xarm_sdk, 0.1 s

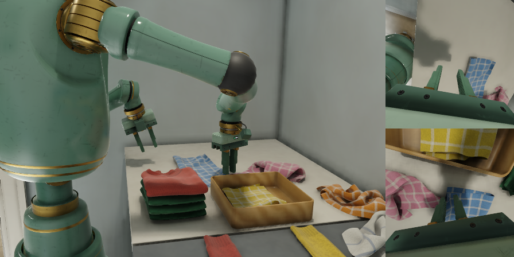R 468 -219 842, 0 -1 -100, -100 -4 0, 19. L 344 68 870, 33 -3 -94, 86 -39 32, 36. Base. Camera -233 -977 1222, 58 78 -24, 81 -59 1
right.set_servo_cartesian([468.3, -218.8, 842.5, 179.8, -0.3, -87.8])
right.set_gripper_position(147)
left.set_servo_cartesian([344.2, 68.1, 870.1, 161.3, -5.8, 67.8])
left.set_gripper_position(279)
base.move(0.0, 0.0, 0.0)

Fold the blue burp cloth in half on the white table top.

right.set_servo_cartesian([468.7, -219.9, 841.0, 179.8, -0.3, -95.3])
left.set_servo_cartesian([344.1, 68.1, 870.1, 161.3, -5.8, 67.8])
base.move(0.1, 0.1, 0.0)
